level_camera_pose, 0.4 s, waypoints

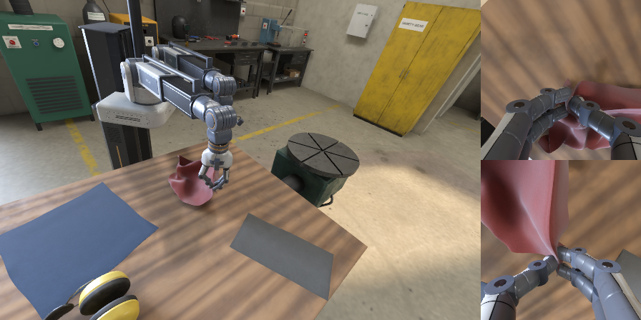R -14 511 532, 0 100 0, 100 0 4, 0, tips 0 -11 144, 12 1 146, -12 1 146. L -15 500 746, 2 100 -3, 3 -3 -100, 0, tips 0 18 144, 12 5 144, -12 3 145. Camera 609, 8 60 80, 99 -14 0
R497628383500600500600500504000t500500500i500500500m500500500 L496625437502600497503497400000t500500500i500500500m500500500

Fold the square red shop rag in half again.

R507636384501600499600499504000t500523487i500481489m500480488 L508635438506599491505491401000t500478489i500515491m500516490
